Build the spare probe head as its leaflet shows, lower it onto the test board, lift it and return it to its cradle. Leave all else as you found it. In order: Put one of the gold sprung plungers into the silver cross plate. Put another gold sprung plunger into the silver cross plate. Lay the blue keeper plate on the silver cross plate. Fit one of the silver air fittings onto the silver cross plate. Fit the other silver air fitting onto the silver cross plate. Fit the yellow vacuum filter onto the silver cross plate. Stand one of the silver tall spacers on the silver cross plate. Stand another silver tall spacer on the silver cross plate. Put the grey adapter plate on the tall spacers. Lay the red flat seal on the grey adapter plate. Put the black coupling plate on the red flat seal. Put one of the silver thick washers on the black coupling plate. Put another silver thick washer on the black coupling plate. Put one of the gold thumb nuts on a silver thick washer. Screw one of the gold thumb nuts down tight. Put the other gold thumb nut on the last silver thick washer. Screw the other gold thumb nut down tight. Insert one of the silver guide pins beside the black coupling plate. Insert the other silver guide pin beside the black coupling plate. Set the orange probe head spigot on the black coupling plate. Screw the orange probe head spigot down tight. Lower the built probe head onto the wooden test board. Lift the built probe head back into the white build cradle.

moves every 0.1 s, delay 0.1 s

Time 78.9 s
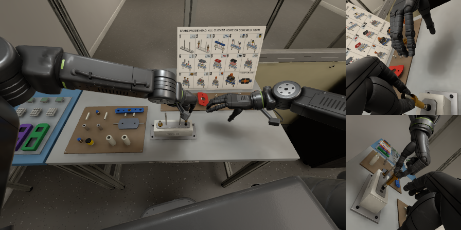C554 R548606330458591507411458516081t513490603i518589604m503590605r489590602l476588586e628556267 L517603329501600499427500432000t512471605i513453606m505463554r492466549l483468546e430535297 E487553

L499504498
L499503498
L500503498
L500503498
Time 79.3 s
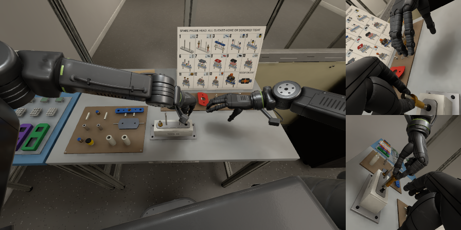C554 R548606330458591507411458516081t513490603i518589604m503590605r489590602l476588586e628556267 L517604329503600502427504432000t512471605i513453606m505463554r492466549l483468546e428537297 E487553

L500504498
L499503498
L499502499
hold
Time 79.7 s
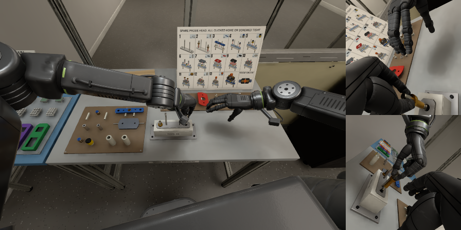C554 R548606330458591507411458516081t513490603i518589604m503590605r489590602l476588586e628556267 L517606329503600502427504432000t512471605i513453606m505463554r492466549l483468546e428538298 E487553

L499500499
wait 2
L499502498
L499506498e502502501
L499510499e504505502
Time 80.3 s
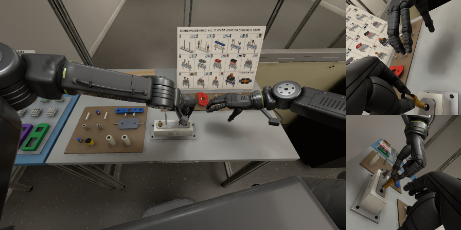C554 R548606330458591507411458516081t513490603i518589604m503590605r489590602l476588586e628556267 L517606329503600502427504432000t512471605i513453606m505463554r492466549l483468546e428538298 E487553

L500514499e502507502
L500517499
L499518498
L499517499
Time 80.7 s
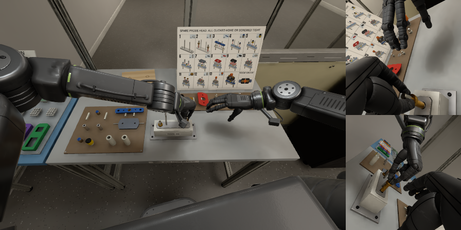C554 R548606330458591507411458516081t513490603i518589604m503590605r489590602l476588586e628556267 L517610329503600502427504432000t512471605i513453606m505463554r492466549l483468546e429540298 E487553

L499516499
L499512499
L499509499
hold
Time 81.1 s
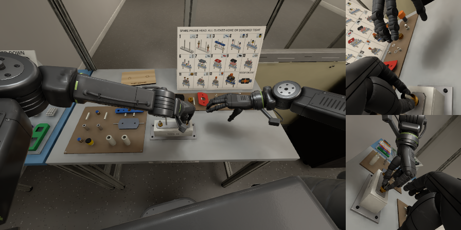C554 R548606330458591507411458516081t513490603i518589604m503590605r489590602l476588586e628556267 L517616329503600502427504432000t512471605i513453606m505463554r492466549l483468546e430545299 E487553

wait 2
Lt501494498i501506498l499500500
L499500499t500498499i500502499l499500500
Lt500501500i500499500l501500500
Lt500501500i500499500l501500500
Lt500502500i500498500
